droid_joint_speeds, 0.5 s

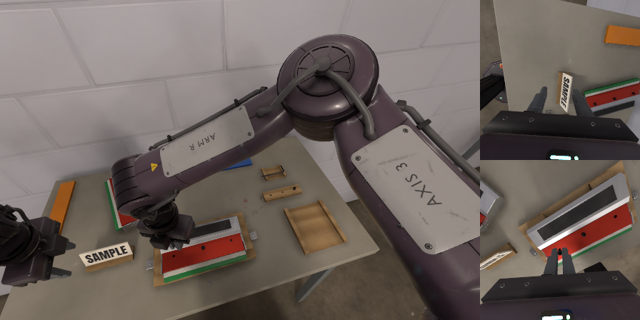R joints 111 -15 -118 90 -57 21 -148, 374 130 91, 0 0 -100, -28 -96 0, 8. L joints 122 94 -123 131 -84 -9 47, 351 368 124, 16 3 -99, 97 17 16, 50. Torso joints 795. Base. Camera 135 -5 628, 69 -8 -72, -11 -99 0

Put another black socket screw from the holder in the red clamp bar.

[-0.04, -0.11, -0.04, -0.07, 0.05, -0.01, -0.12, 1.00, 0.00, 0.00, 0.00, 0.00, 0.00, 0.00, 0.00, 0.54, 0.000, 0.000, 0.000, 0.000]
